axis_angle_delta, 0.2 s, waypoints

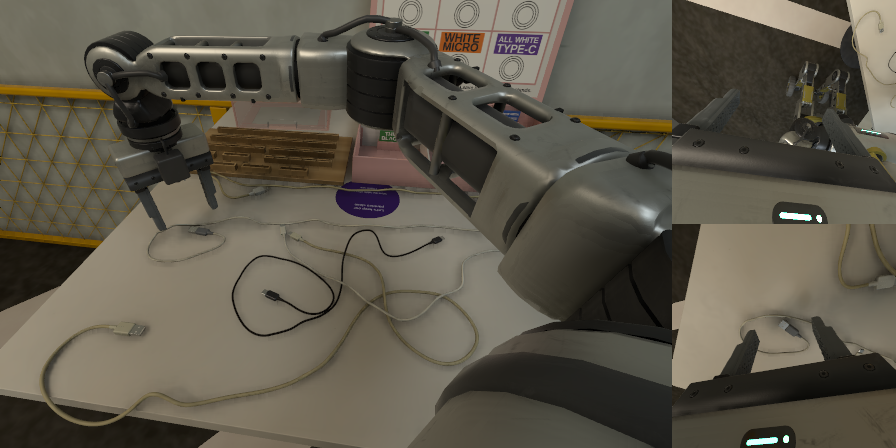R 549 -122 41, 0 0 -100, -2 -100 0, 70. L 234 330 412, 0 0 -100, 0 -100 0, 110. Base. Head -40 42. Camera 104 -54 359, 57 -48 -67, -64 -77 0

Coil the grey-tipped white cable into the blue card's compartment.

right position: 0.2 0.1 0.0; rotation: 0.00 0.00 -1.00 29.0
left position: 0.0 0.0 0.0
base: 0.0 0.0 0.0
